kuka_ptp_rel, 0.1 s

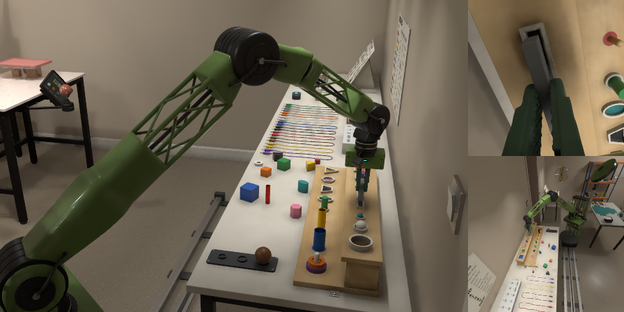R joints 10 48 75 0 57 132, 999 -165 142, 0 0 -100, -62 79 0, 11. Torso joints 550. Base. Camera -154 -983 826, 58 72 -38, 78 -63 0

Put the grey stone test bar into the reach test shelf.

PTP_REL {A1 0.03, A2 0.12, A3 0.11, A4 0.00, A5 -0.22, A6 -0.02}
GRIP(6.2)
